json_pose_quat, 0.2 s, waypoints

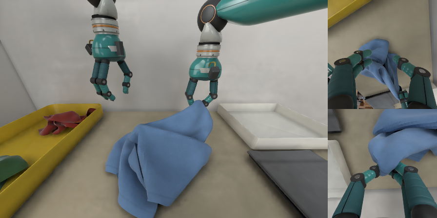R 547 -118 132, 0 0 -100, -1 100 0, 0, tips 0 -5 146, 12 11 147, -12 11 147. L 542 140 183, -1 0 -100, 90 -44 0, 47, tips 0 33 145, 12 -31 146, -12 -31 146. Base. Head 0 26. Camera 200 0 290, 90 0 -44, 0 -100 0
{"right": {"position": [0.547, -0.118, 0.132], "rotation": [0.001, 0.003, -1.000, 0.000], "gripper": 0.000, "thumb": [0.000, -0.005, 0.146], "index": [0.012, 0.011, 0.147], "middle": [-0.012, 0.011, 0.147]}, "left": {"position": [0.542, 0.140, 0.183], "rotation": [0.001, -0.850, -0.527, 0.003], "gripper": 0.047, "thumb": [0.000, 0.033, 0.145], "index": [0.012, -0.031, 0.146], "middle": [-0.012, -0.031, 0.146]}, "base": [0.000, 0.000, 0.000], "head": [-0.001, 0.450]}

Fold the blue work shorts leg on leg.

{"right": {"position": [0.549, -0.131, 0.113], "thumb": [0.000, 0.025, 0.127], "index": [0.012, -0.013, 0.135], "middle": [-0.012, -0.014, 0.135]}, "left": {"position": [0.545, 0.126, 0.147], "rotation": [-0.002, -0.816, -0.577, -0.001], "gripper": 0.049, "thumb": [0.000, 0.034, 0.146], "index": [0.012, -0.033, 0.147], "middle": [-0.012, -0.033, 0.147]}}
